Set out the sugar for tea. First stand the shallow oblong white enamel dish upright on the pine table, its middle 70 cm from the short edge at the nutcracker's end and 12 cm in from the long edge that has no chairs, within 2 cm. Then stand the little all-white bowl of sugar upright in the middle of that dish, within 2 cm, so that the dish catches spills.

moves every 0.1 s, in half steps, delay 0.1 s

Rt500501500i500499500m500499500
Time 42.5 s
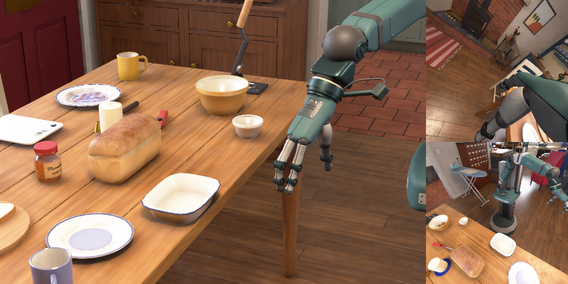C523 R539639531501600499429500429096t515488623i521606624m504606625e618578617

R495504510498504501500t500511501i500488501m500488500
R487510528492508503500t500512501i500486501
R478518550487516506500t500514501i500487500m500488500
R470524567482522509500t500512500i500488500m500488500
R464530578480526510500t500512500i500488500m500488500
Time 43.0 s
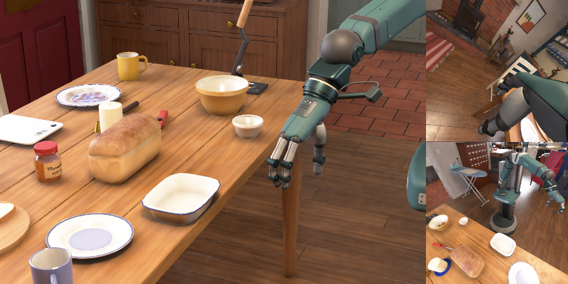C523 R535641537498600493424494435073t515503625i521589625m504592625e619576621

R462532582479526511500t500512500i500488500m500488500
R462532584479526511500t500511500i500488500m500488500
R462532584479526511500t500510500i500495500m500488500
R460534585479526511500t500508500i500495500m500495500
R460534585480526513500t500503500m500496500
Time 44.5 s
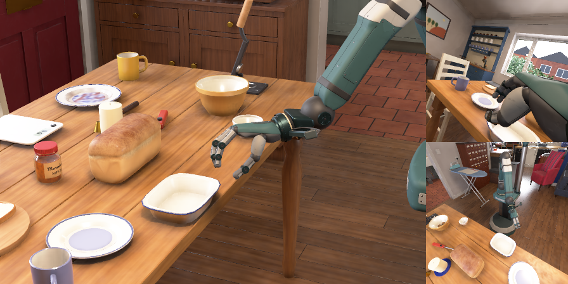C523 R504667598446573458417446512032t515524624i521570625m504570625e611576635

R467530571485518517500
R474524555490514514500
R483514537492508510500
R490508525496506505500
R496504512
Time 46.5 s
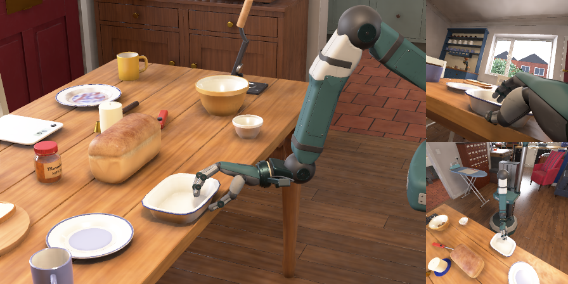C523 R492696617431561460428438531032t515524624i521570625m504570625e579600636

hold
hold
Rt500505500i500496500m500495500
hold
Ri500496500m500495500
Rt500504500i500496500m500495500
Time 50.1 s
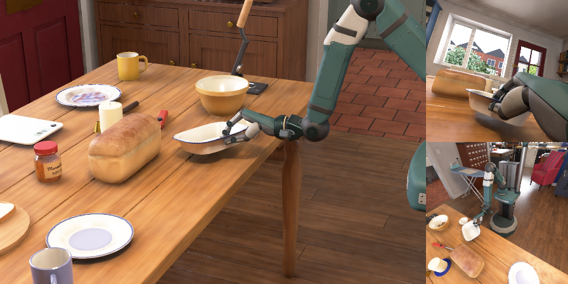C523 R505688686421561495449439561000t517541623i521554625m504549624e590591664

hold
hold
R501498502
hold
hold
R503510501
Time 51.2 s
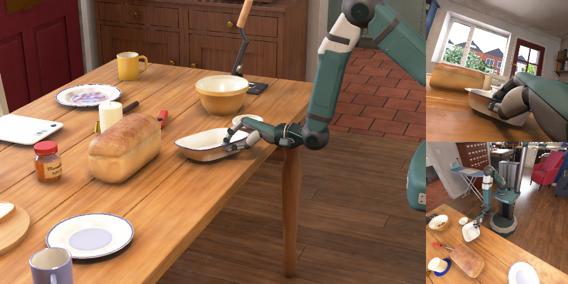C523 R506694687421561496450439561000t518541623i521553625m506549624e585596666

hold
hold
hold
R500500500t498526488i498480490m499489494
Rt499509497i499493497m499496498
Rt500499500i500501500m500501500
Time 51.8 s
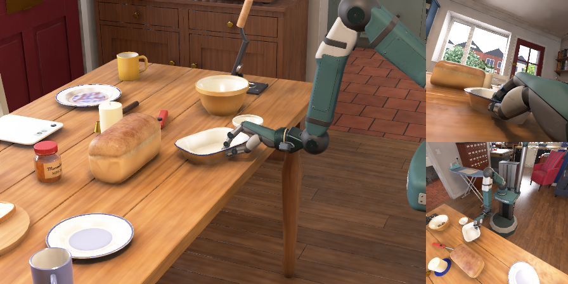C523 R506696687421561496450439561000t517540623i521553625m505550624e584598667

Rt500497500i500503500m501503500
Rt500496500i500505500m501505500
Rt499484500i500517500m501516500
Rt498483500i500515500m499517500
Rt498490500i500510500m499513500
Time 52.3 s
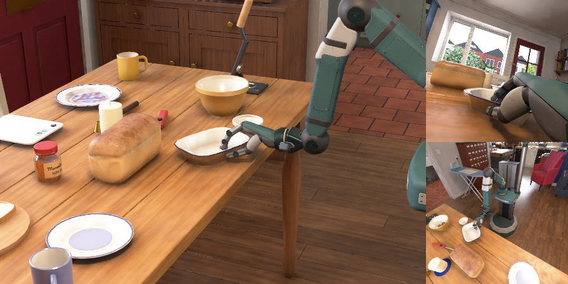C523 R506696687421561496450439561020t517528624i521565625m506561625e584598667

Rt499498500m498506501
hold
R502498499
R510482489500498500500
R519464478
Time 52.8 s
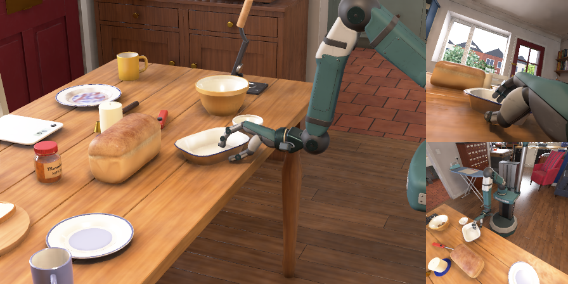C523 R506696687421561496450439561033t515523624i521570625m504571625e584598667

R527446471500496500500
R528440470501496497500
R529438486504498488500
R527444509506502480500
R522458534506504472500
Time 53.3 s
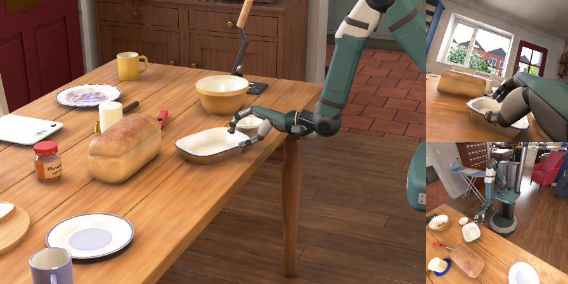C523 R513682682424565496446440559033t515523624i521570625m504571625e596585661

R513476549505506468500
R507484562504508466500
R506488565504506466500
R507488569504506466500
R508488571504504466500
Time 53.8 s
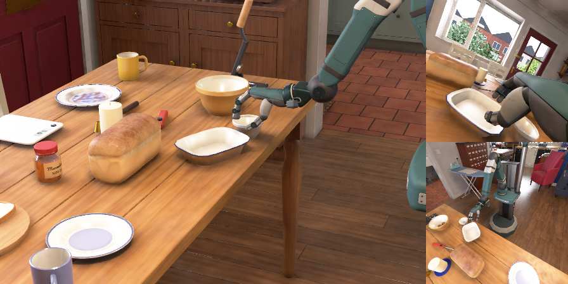C523 R517678696445583502434454560033t515523624i521570625m504571625e612576659

R507488574503504465500
R507490574501502464500
R507490577499502462500
R508490578498500463500
R509490580496500464500
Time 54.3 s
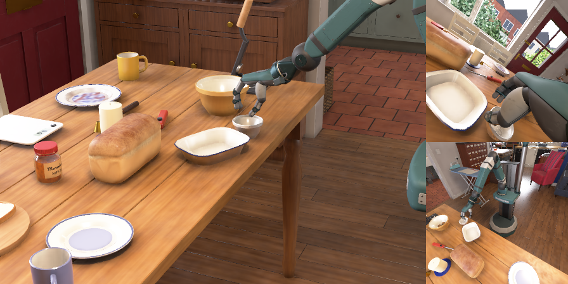C523 R519675714474596504424476560033t515523624i521570625m504571625e615575662

R509490577494498466500
R508492564496498472500
R507494548497498481500
R505496530497498488500
R502498518497498492500
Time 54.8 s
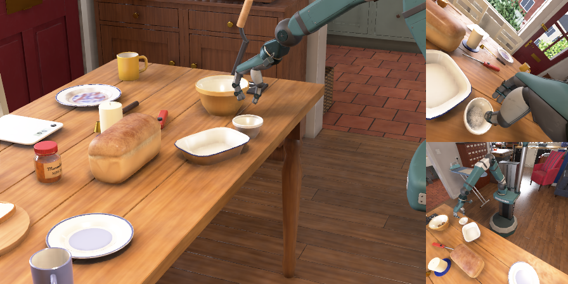C523 R521674729498600500420498560033t515523624i521570625m504571625e611579669

R501498509
hold
hold
hold
R502522499t500494501i500507500m500507500
R501544497t500482501i500519500m500519500
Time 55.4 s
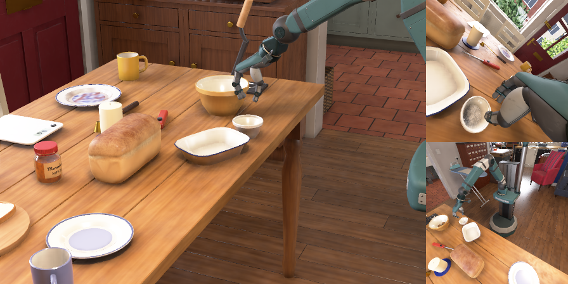C523 R521673731500600500419500559033t515523624i521570625m504571625e610580670

R501558497t500471500i500529500m500527500
R501556497t500473498i500525499m500528499
R502550499t500482498
R500544500i500507498
R500538500i500503499m500502500
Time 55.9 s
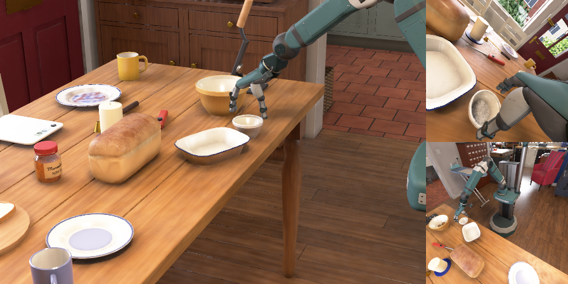C523 R521686730500600500419500559096t515491624i521603625m504604625e606583673

R500530500
R502518499
hold
hold
hold
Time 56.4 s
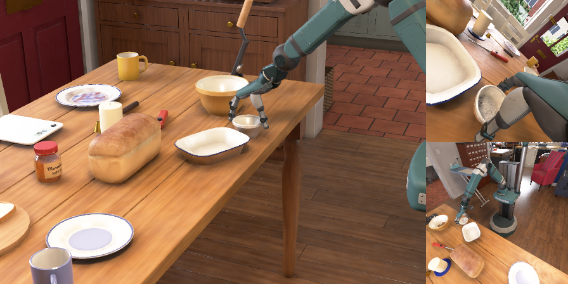C523 R522692730500600500419500559096t515488623i521605624m504606625e603585675

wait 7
Rt500504501i500497501m500497500
Rt500509501i500490501m500495500
Ri500491501m500495500
Rt500506500i500494500m500495500
Rt500505500i500499500m500495500
Rt500506500m500495500
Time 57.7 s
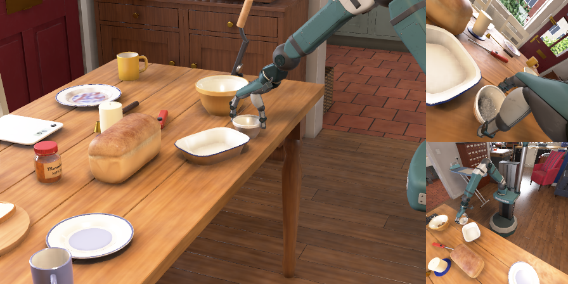C523 R522692730500600500419500559086t515497624i521596625m504601625e603585675

Rt500501500m500495500
Rm500495500
Rm500495500
Rt500505501i500497501m500500501
Rt500512501i500493501m500499500
Rt500517501i500490501m500497500
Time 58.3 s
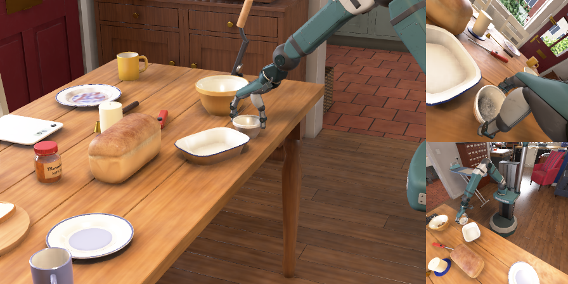C523 R522692730500600500419500559081t515499624i521596625m504594626e603585675

R498484501t500518500i499489501m500495499
R498462501m500495500
R497436495t501516500
R492420488500496500500
R475430469500492500500
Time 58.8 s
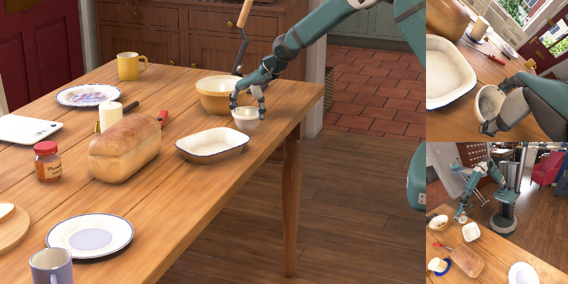C523 R521683730500600500419500559078t515502624i521595625m504594625e606583673

R454458444500486500500
R441486426500482500500
R435496421500480500500
R435498418500482500500
R435500418500482500500
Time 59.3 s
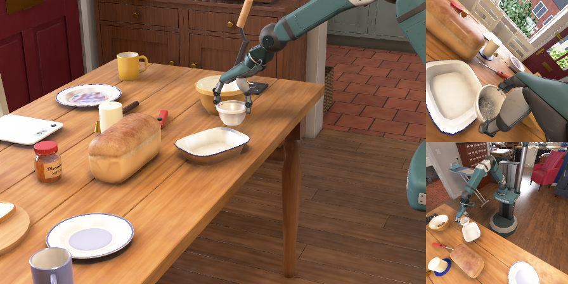C523 R509676714500600500412500547078t515502624i521595625m504594625e605581667

R440510422500484500500
R447524432500486500500
R464536452500490500500
R482536476
R495526492
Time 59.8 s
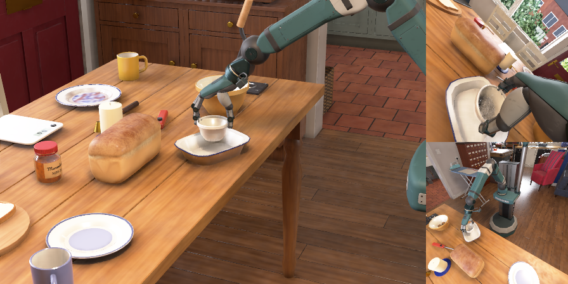C523 R496681699501600500407501536078t515502624i521595625m504594625e597585664

hold
hold
hold
hold
hold
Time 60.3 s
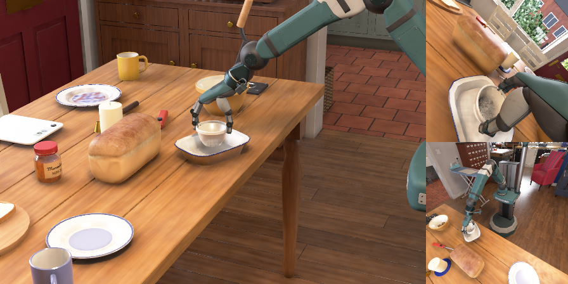C523 R496684698500600500407500536078t515502624i521595625m504594625e595587664

R500512500
R501524502
R501528502
R501524502
R500522500
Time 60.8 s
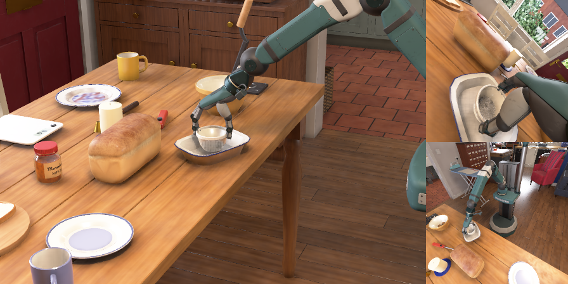C523 R496688698500600500407500536078t515502624i521595625m504594625e594588665

R500518500
R500508500
hold
hold
R500500500t500508501i500494501m500497500
Rt499500500i500500501m500500501
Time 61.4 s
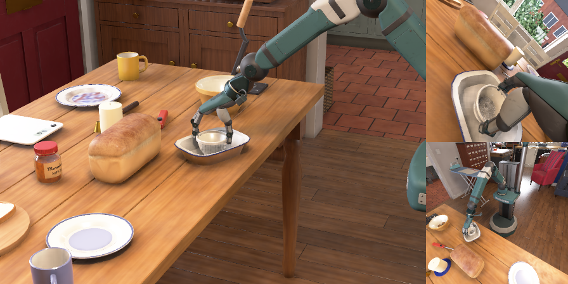C523 R496691698500600500407500536078t515501624i521596625m504594625e592589665

Rt500498500i500502500m500502500
Rt500497500i500504500m500504500
Rt500491500i500507499m500509499
Rt500491499m500506499
Rt500496500i500501500m500503500
Ri500498501
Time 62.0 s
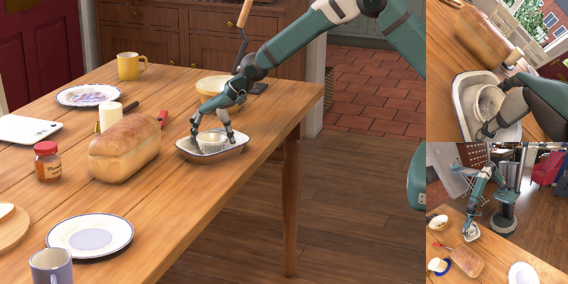C523 R496691698500600500407500536096t515490624i521604625m504602625e592589665

R500490500
R500472500
R502450499
R503436498
R511430495
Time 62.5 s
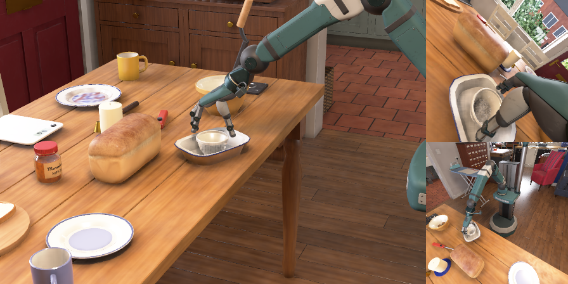C523 R496684698500600500407500536095t515492624i521602625m504602625e595587664

R523426492m501500500
R536426486
R544428483
R542440485
R536456489
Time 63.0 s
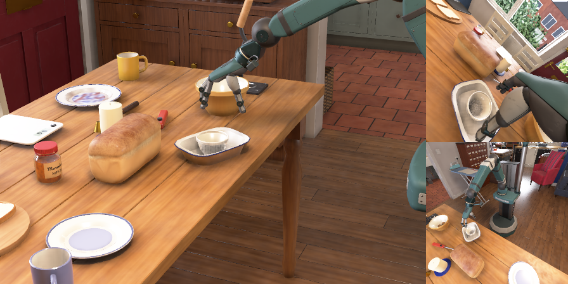C523 R504666695500600500407500536095t515492624i521602625m504602625e606579660

R522474493
hold
R502498499
hold
hold
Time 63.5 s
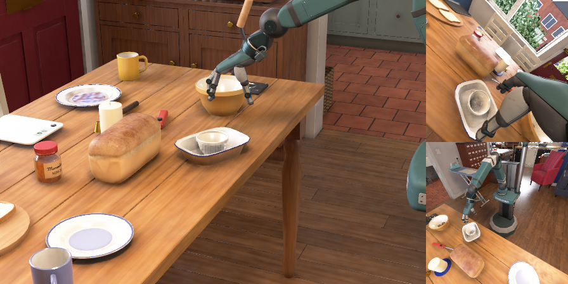C523 R508661694500600500407500536095t515492624i521602625m504602625e612576657

hold
hold
hold
hold
hold
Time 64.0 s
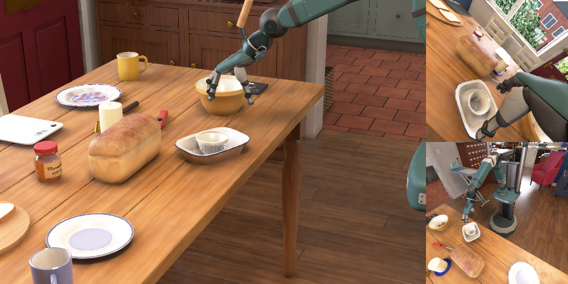C523 R508661694500600500407500536095t515492624i521602625m504602625e612576657

done
